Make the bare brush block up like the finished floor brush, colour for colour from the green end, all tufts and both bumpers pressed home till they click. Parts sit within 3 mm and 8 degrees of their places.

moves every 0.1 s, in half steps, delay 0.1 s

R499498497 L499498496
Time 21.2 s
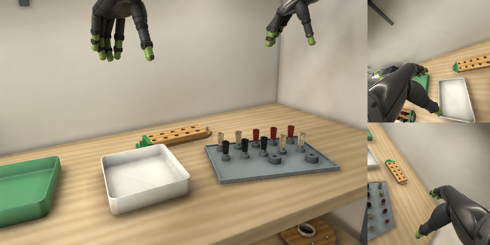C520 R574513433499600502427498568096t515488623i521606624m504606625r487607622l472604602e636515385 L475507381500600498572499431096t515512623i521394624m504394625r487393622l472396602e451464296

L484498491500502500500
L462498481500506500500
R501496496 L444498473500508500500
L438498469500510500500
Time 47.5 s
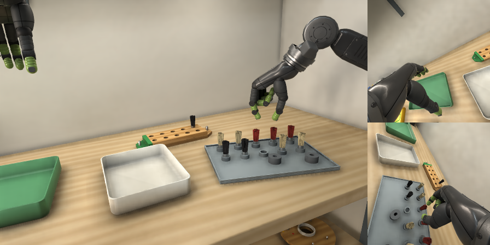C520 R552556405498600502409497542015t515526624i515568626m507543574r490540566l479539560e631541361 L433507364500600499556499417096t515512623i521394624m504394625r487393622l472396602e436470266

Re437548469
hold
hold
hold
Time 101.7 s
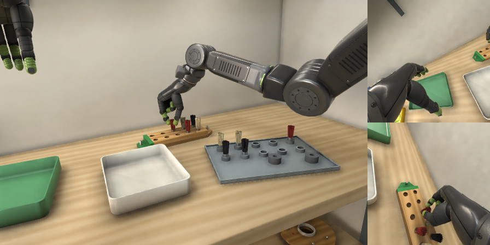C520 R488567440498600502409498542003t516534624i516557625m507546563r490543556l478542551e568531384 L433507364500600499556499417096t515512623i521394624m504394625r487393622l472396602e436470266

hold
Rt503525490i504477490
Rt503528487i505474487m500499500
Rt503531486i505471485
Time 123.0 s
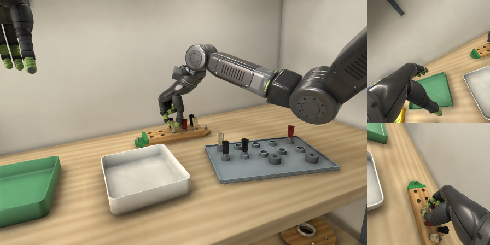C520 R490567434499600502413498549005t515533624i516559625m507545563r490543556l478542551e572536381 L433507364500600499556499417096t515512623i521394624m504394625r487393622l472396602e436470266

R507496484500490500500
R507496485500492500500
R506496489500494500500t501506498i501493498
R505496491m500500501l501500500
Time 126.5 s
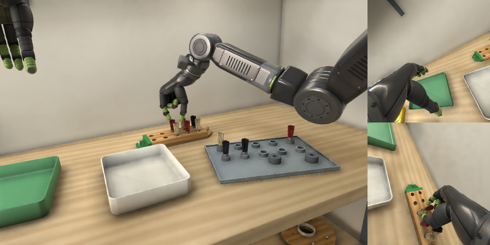C520 R492558430499600502412498548016t515526625i515568626m506543574r490540566l479539559e574535382 L433507364500600499556499417096t515512623i521394624m504394625r487393622l472396602e436470266

R552472462500528500500
R564486453500530500500
R571494450500532500500
R572498448500532500500
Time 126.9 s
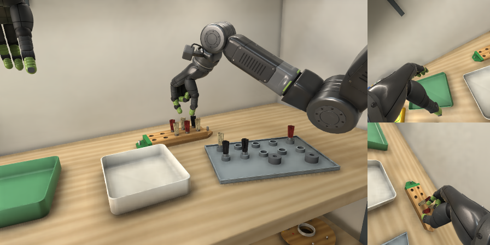C520 R503554422499600503424497564016t515525625i515568626m506543574r490540566l479539559e582541377 L433507364500600499556499417096t515512623i521394624m504394625r487393622l472396602e436470266

R572498448498534499500
R569500449498534499500
R563510455498532499500
R557524460499530497500
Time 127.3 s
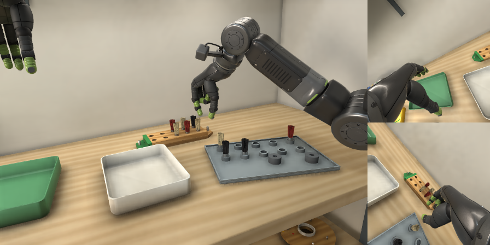C520 R515555412498600503440497580016t515525625i515568626m506543574r490540566l479539559e590547369 L433507364500600499556499417096t515512623i521394624m504394625r487393622l472396602e436470266

R541540471499524497500
R525550483501516498500
R509552490
R502546494
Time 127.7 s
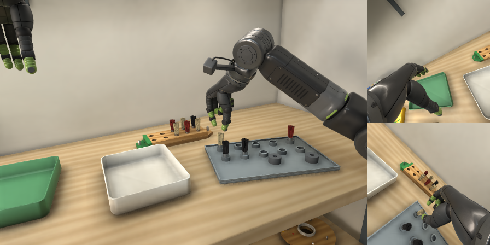C520 R521564408500600503450497587016t515525625i515568626m506543574r490540566l479539559e596551361 L433507364500600499556499417096t515512623i521394624m504394625r487393622l472396602e436470266

R501534496
R501520498
R501510498
hold
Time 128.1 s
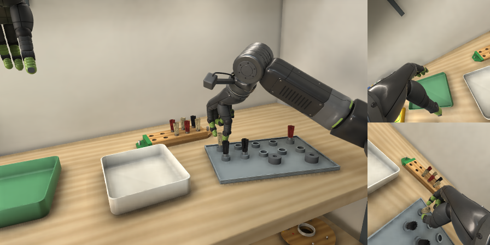C520 R520569408500600503450498586016t515525625i515568626m506543574r490540566l479539559e597552359 L433507364500600499556499417096t515512623i521394624m504394625r487393622l472396602e436470266

hold
hold
Rt500504500i500495500
Rt500506500i500493500
Rt500506500i500493500
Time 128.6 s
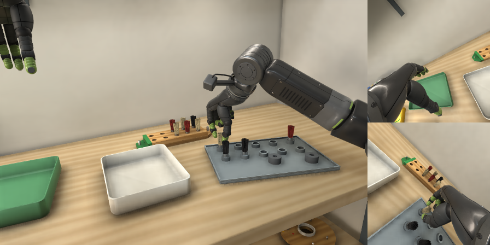C520 R520569408500600503450498586011t515529625i515564626m506543574r490540566l479539559e598552359 L433507364500600499556499417096t515512623i521394624m504394625r487393622l472396602e436470266

Rt500505500i501493500
Rt500505500i501493500
Rt500502499i500496499
R503498499t501508497i501491496m500500499r500500499l500500499
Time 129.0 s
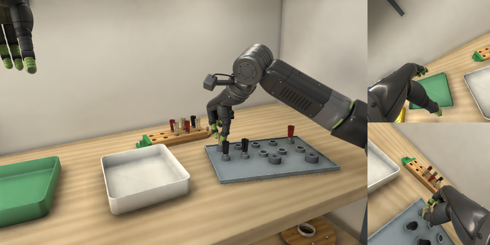C520 R520569408500600503450497586005t515532625i516559627m506543574r490540566l479539559e597552359 L433507364500600499556499417096t515512623i521394624m504394625r487393622l472396602e436470266

Rt501515495i502485494m501500497r500500497l500500497
Rt502520493i503482493
Rm500500497r500500497l501500497
Ri503482493m500500497r500500497l501501498
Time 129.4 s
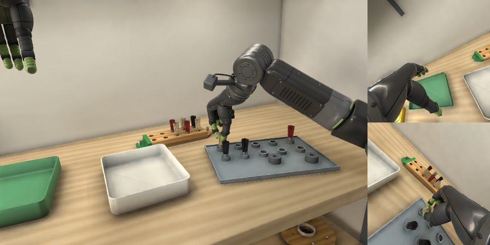C520 R521569408500600503450498586003t515533624i516558626m507544571r490540563l479539556e598552359 L433507364500600499556499417096t515512623i521394624m504394625r487393622l472396602e436470266

Ri503481492m500500497l501501498
Rt502519493m500500497r500500497l500500498
Rm500500497l500500498
R501496498t502520493m500500497r500501497l500500498
R501492498m500500497l500501498
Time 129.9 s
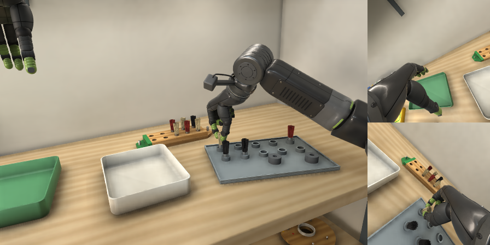C520 R521569408500600503450498586003t515533624i516558625m507544567r490540559l479540553e598552359 L433507364500600499556499417096t515512623i521394624m504394625r487393622l472396602e436470266

R501484498
R503476499m500500497r499501499l500501499
R503466499
R501456498
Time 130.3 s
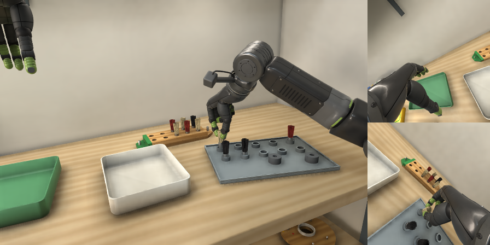C520 R521566408500600503450498587003t515533624i516558625m507544564r490541557l479541551e597552360 L433507364500600499556499417096t515512623i521394624m504394625r487393622l472396602e436470266

R501448498500498500500m500501499r500501499l500501499
R501442498500494500500
R490440505500488500500
R475442513500480500500
